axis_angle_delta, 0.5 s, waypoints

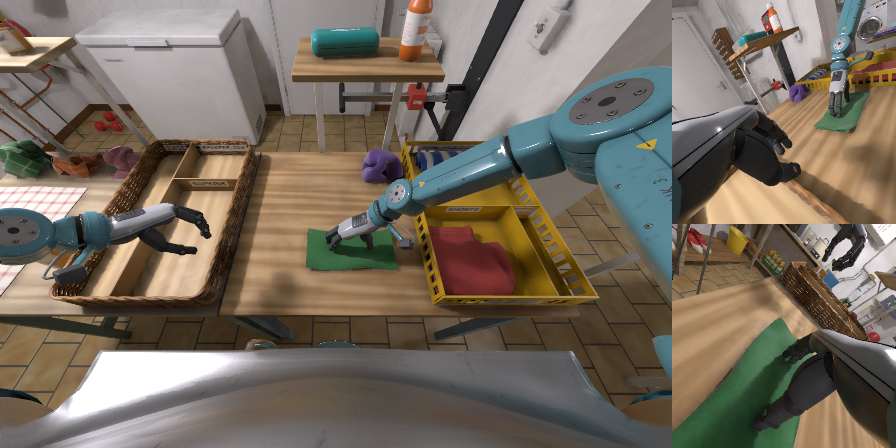R 414 -41 21, 0 1 -100, 1 100 1, 92, tips 15 -7 124, 22 100 125, 4 100 125. L 353 294 162, -2 -40 -92, -84 50 -20, 25, tips 15 -27 124, 21 -67 126, 4 -67 126. Base. Head 0 57. Camera 126 0 582, 54 0 -84, 0 -100 0

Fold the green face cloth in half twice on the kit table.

right position: -1.5 -0.7 -0.2; rotation: -0.03 0.02 -1.00 11.3; gripper: 9.2; thumb: 0.0 0.0 0.0; index: -0.1 0.0 0.0; middle: 0.0 0.0 0.0
left position: 0.0 0.0 0.0; gripper: 2.4; thumb: 0.0 -0.1 0.0; index: 0.0 0.0 0.0; middle: 0.0 0.1 0.0
base: 0.0 0.0 0.0
